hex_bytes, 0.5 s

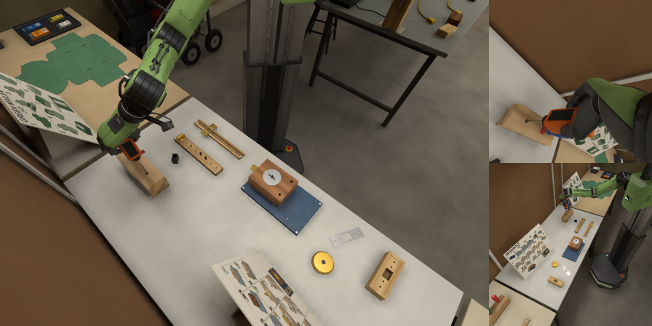R -330 556 421, -23 90 37, -78 6 -63, 36, tips 15 19 125, 22 70 125, 4 70 125, -13 69 122. Base. Camera 806, 0 84 54, 100 -1 0

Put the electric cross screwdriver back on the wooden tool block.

86580A8E57C27FA780C90800800800800800800800800800800800800800800800
